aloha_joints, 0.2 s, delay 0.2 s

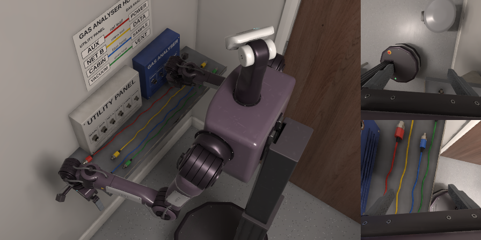R joints 3 19 -7 95 2 -102 82, 448 -341 99, -8 -33 -94, -97 -17 14, 110. L joints 14 6 10 82 5 -109 64, 468 334 91, -21 -2 -98, 96 -17 -21, 110. Torso joints 909. Base. Camera -145 720 1531, 29 -50 -81, -86 -51 1
[0.237, 0.102, 0.179, 1.434, 0.086, -1.897, 1.116, 1.00, 0.051, 0.330, -0.128, 1.667, 0.040, -1.789, 1.431, 1.00, 0.909, 0.000, 0.000, 0.000]

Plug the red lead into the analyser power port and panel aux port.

[0.240, 0.101, 0.177, 1.431, 0.087, -1.897, 1.117, 1.00, 0.055, 0.330, -0.127, 1.661, 0.039, -1.787, 1.430, 1.00, 0.909, 0.005, -0.007, -0.009]
